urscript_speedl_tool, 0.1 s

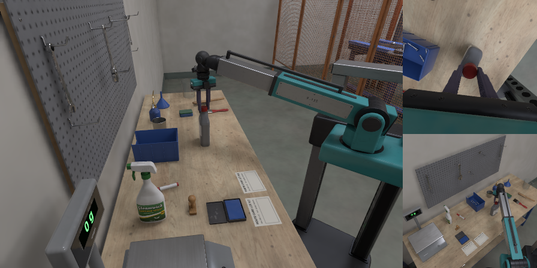R -2 536 1239, 0 100 0, 91 0 41, 39. Camera 1659, -1 49 87, 100 3 0

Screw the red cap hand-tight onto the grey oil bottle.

speedl(in_tool([-0.002, 0.007, 0.001, 0.06, 0.02, 1.15]), a=5)
rq_move(198)
